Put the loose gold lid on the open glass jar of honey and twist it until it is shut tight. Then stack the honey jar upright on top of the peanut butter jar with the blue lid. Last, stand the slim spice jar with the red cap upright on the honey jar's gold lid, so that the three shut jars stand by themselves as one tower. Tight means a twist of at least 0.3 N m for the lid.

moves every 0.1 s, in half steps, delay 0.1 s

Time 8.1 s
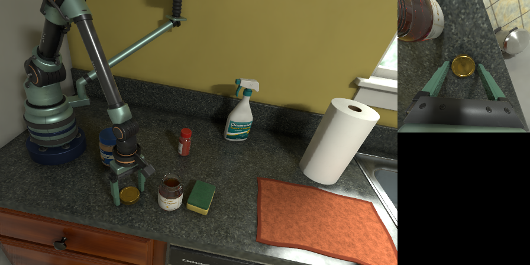C535 R465645366500600500431500428070

R498504504500500500460
R498504504500500500460
R500502502500500500490
R500502502500500500490
R500502502500500500490
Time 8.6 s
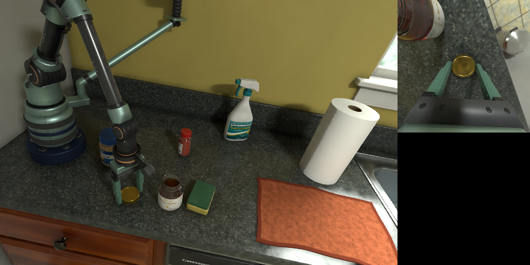C535 R465645367500600500431500428058

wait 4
R500494500
R500484500
R500470500
R500460500
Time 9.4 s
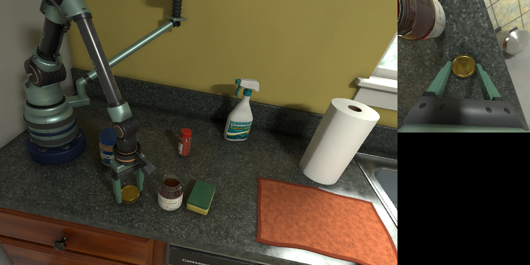C535 R465643367500600500431500428058

R502450500
R502444502
R502440502500496502500
R502440500500494502500
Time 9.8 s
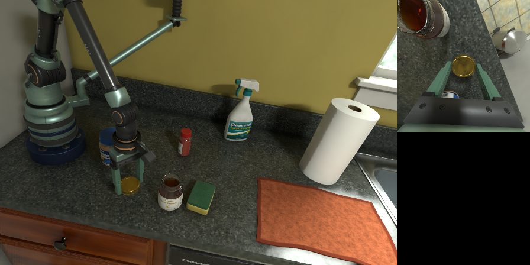C535 R466632367500600500431500428058

R508442499500494500500
R514444501500494500500
R524450502500494500500
R536456499500494500500
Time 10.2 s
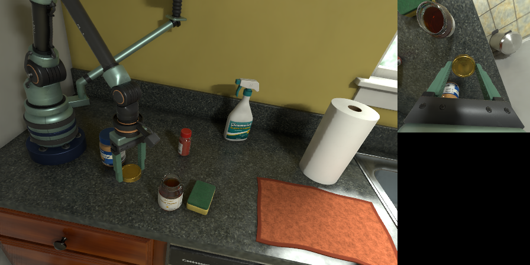C535 R468619367500600500434500424058

R548468498500494500500
R556480497500494500500
R558490495500494500500
R560496494500494500500
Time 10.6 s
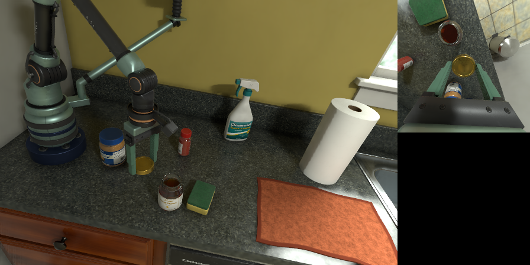C535 R478613366500600500438500422058

R560504496500494500500
R560510494500494498500
R550518495500496498500
R538522497
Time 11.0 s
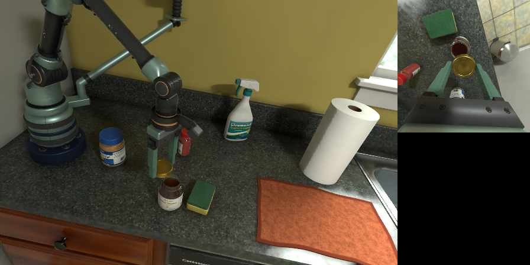C535 R491614365499600500442500419058

R524522498500498498500
R512520499
R504512500500500500500
R500504500
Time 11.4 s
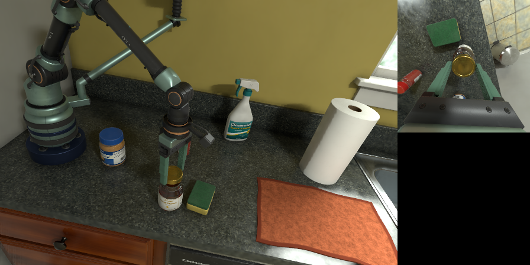C535 R495619365500600500442500418058

hold
hold
R500504498
R498508498
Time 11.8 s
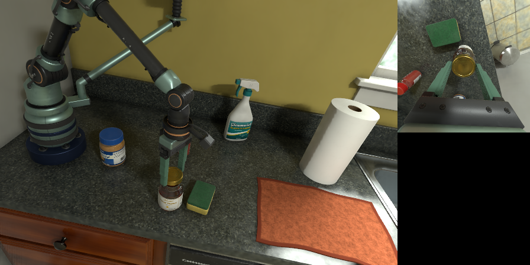C535 R495619365500600500442500419058

R498512498
R498512500
R498510500
R500510500
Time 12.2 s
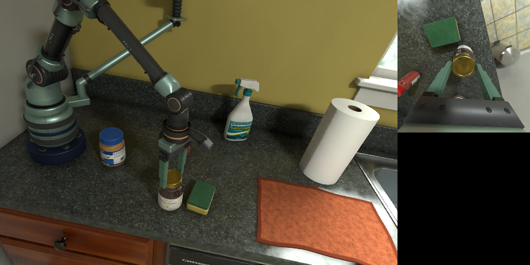C535 R495621364500600500442500419058

R500512500
R500514500
R498516500
R496516500
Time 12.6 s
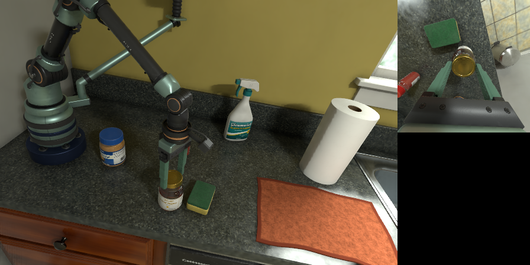C535 R496622364501600500442500418059

R496516500
hold
hold
R498506500500514498500
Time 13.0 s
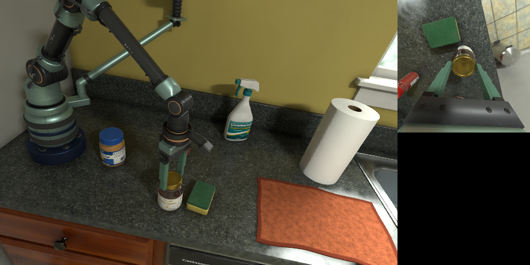C535 R495623364499600500442500419058

R498506500500530498500
R498506500500536500500
R498506500500536500500
R498506500500536500500
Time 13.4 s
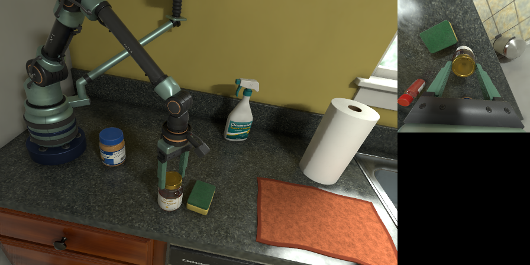C535 R495623365500600500425500434058

R498506500500538500500
R498506500500538500500
R498506502500536500500
R498506502500536500500
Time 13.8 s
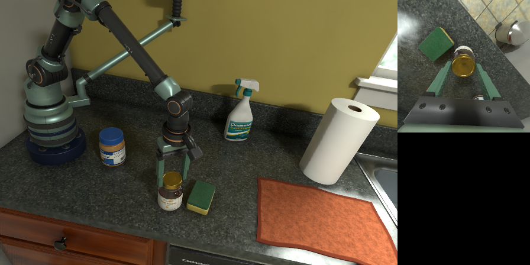C535 R495623365500600500410500456058

R498506500500536500500
R498506500500538500500
R498506500500536500500
R498506502500522500500
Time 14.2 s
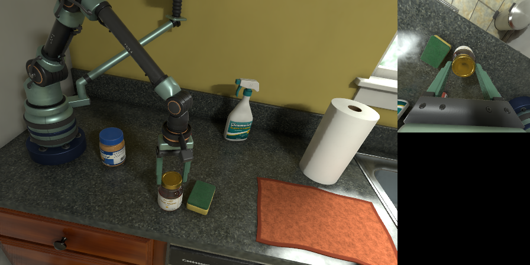C535 R496623365500600500402500481058

hold
hold
R498506500500516500500
R498508500500530500500
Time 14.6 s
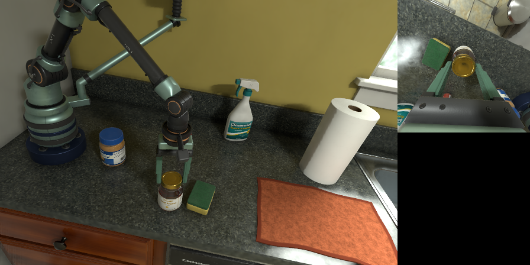C535 R496623365500600500401500489058

R498508500500536500500
R498508500500536500500
R498508500500536498500
R498508502500538498500
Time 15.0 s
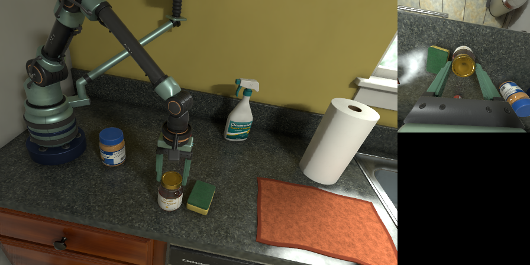C535 R496623365500600500401500514058

R498506502500538500500
R498506502500536500500
R498506500500536500500
R498506500500538500500
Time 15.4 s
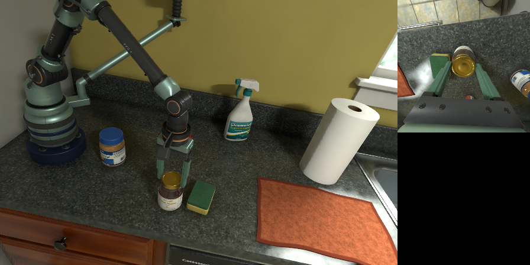C535 R496623365500600500408500540058

R498508500500538500500
R498508500500536500500
R498508500500536500500
R498508502500538500500
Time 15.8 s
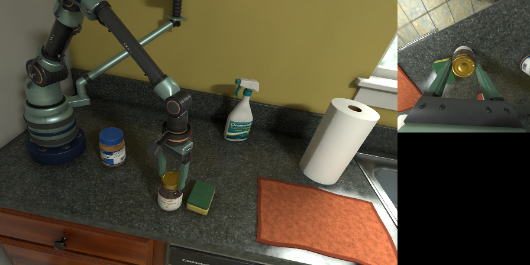C535 R496623365500600500422500563058

R498508500500538500500
R498508500500536500500
R498508500500536500500
R498508500500536500500
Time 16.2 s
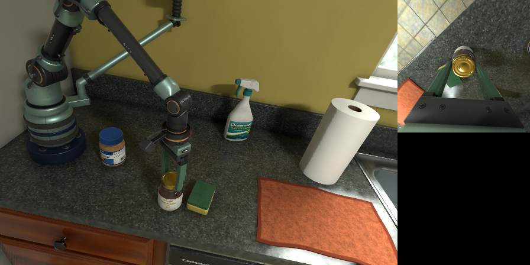C535 R496623365501600500442501581058

R498508500500536502500
R498508500500538502500
R498508502500538500500
R498508502500536500500
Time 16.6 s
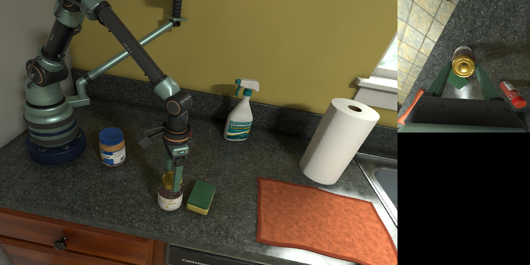C535 R497623365501600500465500594058

R498508502500536502500
R498508502500534502500
R498508500500522500500
hold
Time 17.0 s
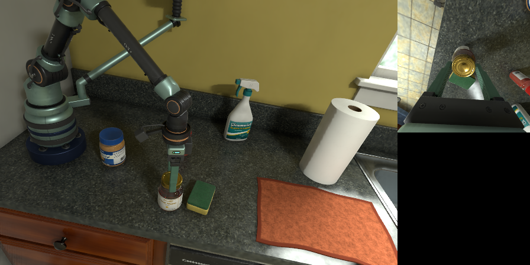C535 R497623365501600500486500599058

hold
R498508502500502502514
R498508502500502502512
hold
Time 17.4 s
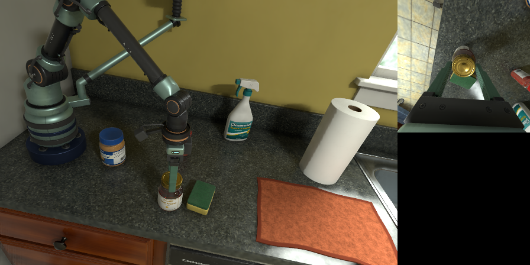C535 R496623365501600500488500599072

hold
R500500500500500500500
hold
R502498498500496500500
R502498498500480500500
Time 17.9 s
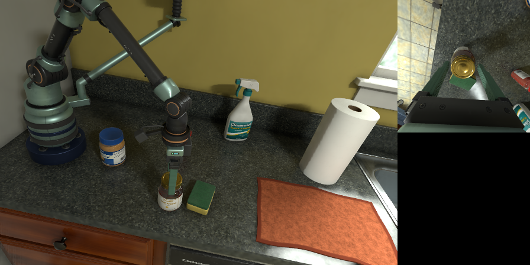C535 R497624365500600500487500599070

R500500500500462500500
R500500500500438500500
R500500500500418500500
R500500500500408500500
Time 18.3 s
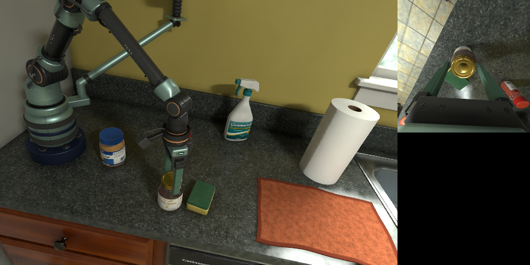C535 R496624365500600500446500584070

R500500500500408500500
R500500500500408500500
R500500500500408500500
R500500500500408500500
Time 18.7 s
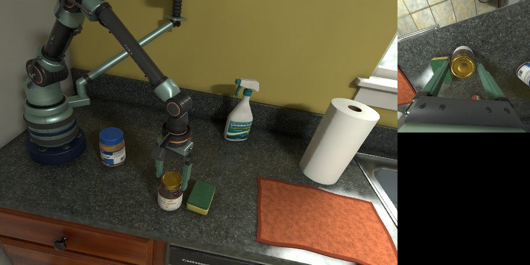C535 R496624365500600500405500532070

R500498500500406500500
R500498500500408500500
R500500500500410500500
R500500500500408500500
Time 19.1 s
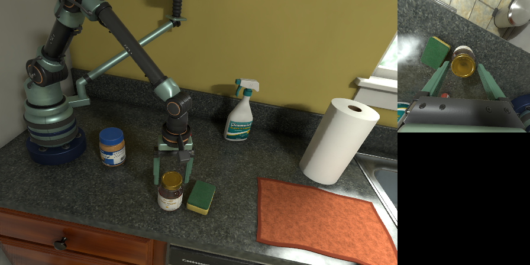C535 R495624365500600500407500464070

R500500500500410500500
R500500500500426500500
R500500500500446500500
R500500500500472500500
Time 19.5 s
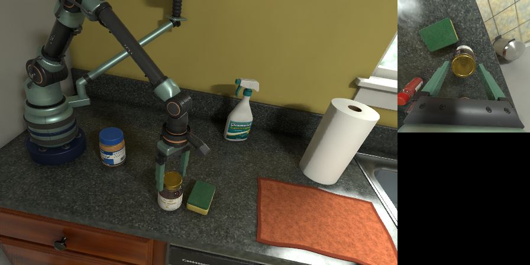C535 R495624365500600500439500421070

hold
hold
R500500500500500500460
R500500500500500500460
R500500500500500500460
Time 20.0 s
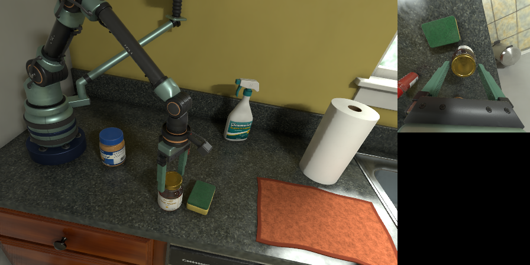C535 R495624365500600500442500418069

R500500500500500500460
R500500500500500500490
R500500500500500500490
R500500500500500500490
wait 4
R502502500500512500500
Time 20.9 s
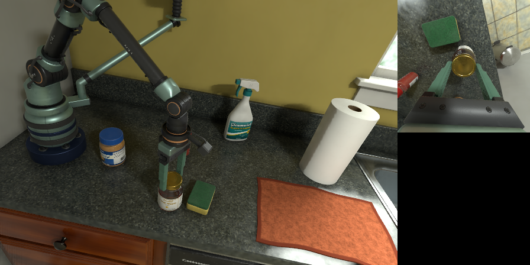C535 R495624365499600500442500418058

R502504500500524500500
R500504500500532500500
R498504498500536500500
R498504498500540500500
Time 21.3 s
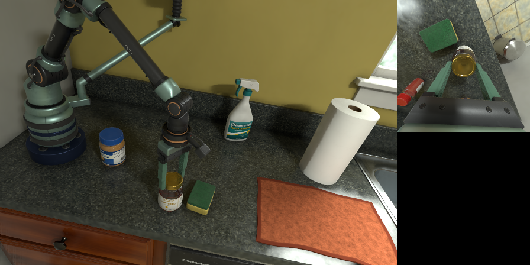C535 R495624365500600500426500432058

R500504500500540500500
R500504502500540500500
R498504502500540500500
R498504500500540500500
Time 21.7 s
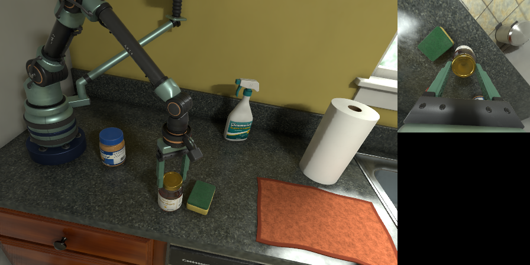C535 R495624365500600500410500456058

R498504500500540500500
R498504500500540500500
R498504500500540500500
R498504502500540500500
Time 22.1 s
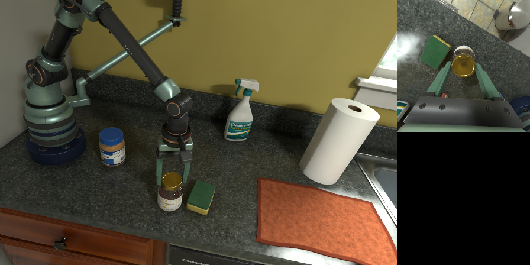C535 R495624365500600500401500484058

R500504502500540500500
R500504502500540500500
R500504500500540500500
R500504500500540500500
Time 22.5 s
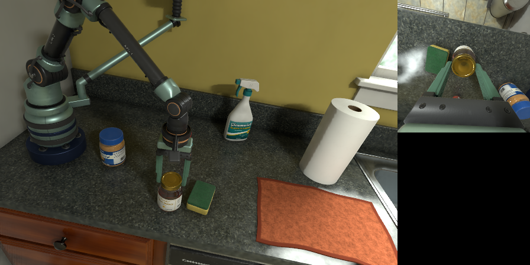C535 R496624365500600500401500513058

R500504500500540500500
R500504500500540500500
R500504500500540500500
R500504500500540500500
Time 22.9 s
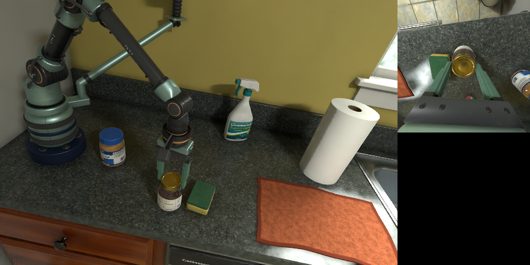C535 R496624365500600500409500540058

R500504500500540500500
R500504502500540500500
R500504502500540500500
R498504502500540500500
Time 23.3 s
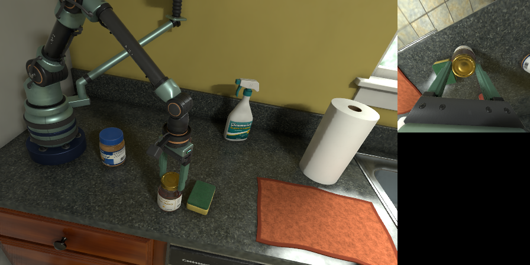C535 R496624365500600500424500565058

R498504500500538498500
R500504500500538500500
R500504500500540500500
R500504500500540498500
